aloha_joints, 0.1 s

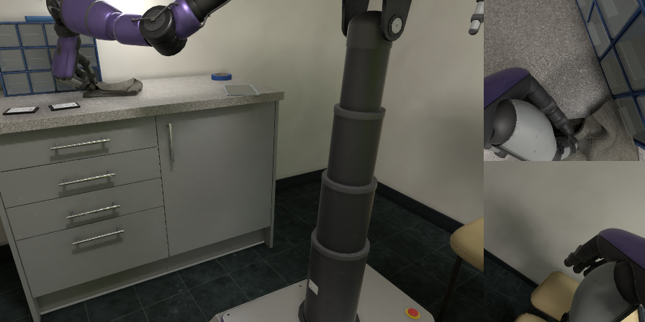R joints 65 3 -61 109 28 -117 72, 660 76 1198, 0 0 -100, 100 0 0, 168, tips 26 -19 216, 37 182 218, 7 183 219, -22 184 213, -49 181 180. L joints -51 13 124 64 46 -91 76, -551 999 960, 59 38 -71, 75 6 66, 0, tips 29 -69 216, 31 -95 218, 11 -79 110, -18 -75 98, -39 -74 89. Torso joints 629. Camera -663 -636 1231, 43 82 -39, 89 -46 0
[-0.889, 0.229, 2.161, 1.111, 0.796, -1.591, 1.330, 0.00, 0.029, -0.069, 0.216, 0.031, -0.095, 0.218, 0.011, -0.079, 0.110, -0.018, -0.075, 0.098, -0.039, -0.074, 0.089, 1.135, 0.054, -1.068, 1.901, 0.490, -2.042, 1.252, 1.00, 0.026, -0.019, 0.216, 0.037, 0.182, 0.218, 0.007, 0.183, 0.219, -0.022, 0.184, 0.213, -0.049, 0.181, 0.180, 0.629]

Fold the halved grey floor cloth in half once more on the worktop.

[-0.896, 0.233, 2.165, 1.097, 0.803, -1.597, 1.325, 0.00, 0.030, -0.098, 0.205, 0.034, -0.069, 0.206, 0.011, -0.079, 0.110, -0.018, -0.076, 0.097, -0.038, -0.074, 0.089, 1.135, 0.054, -1.068, 1.901, 0.490, -2.043, 1.252, 1.00, 0.026, -0.018, 0.216, 0.037, 0.182, 0.218, 0.007, 0.183, 0.219, -0.022, 0.184, 0.213, -0.049, 0.181, 0.180, 0.629]
